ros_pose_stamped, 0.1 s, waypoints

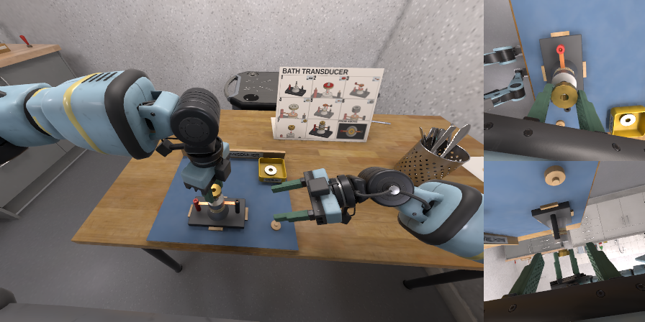R 421 -71 126, 0 91 -42, -100 0 0, 66. L 441 87 133, 0 0 -100, 94 -33 0, 37. Base. Camera 220 5 478, 69 4 -72, 6 -100 0
right_pose: {position: {x: 0.4215, y: -0.0713, z: 0.1263}, orientation: {x: -0.595, y: 0.598, z: 0.379, w: 0.380}}
right_gripper: {position: 0.0661}
left_pose: {position: {x: 0.4408, y: 0.0874, z: 0.1333}, orientation: {x: -0.815, y: -0.580, z: 0.001, w: 0.001}}
left_gripper: {position: 0.0368}
base: {forward: 0.0000, left: 0.0000, turn_left: 0.000}

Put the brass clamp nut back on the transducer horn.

right_pose: {position: {x: 0.4208, y: -0.0712, z: 0.1260}, orientation: {x: -0.595, y: 0.597, z: 0.380, w: 0.381}}
left_pose: {position: {x: 0.4407, y: 0.0893, z: 0.1296}, orientation: {x: -0.815, y: -0.580, z: 0.001, w: 0.001}}
left_gripper: {position: 0.0303}
base: {forward: -0.0003, left: -0.0004, turn_left: 0.000}
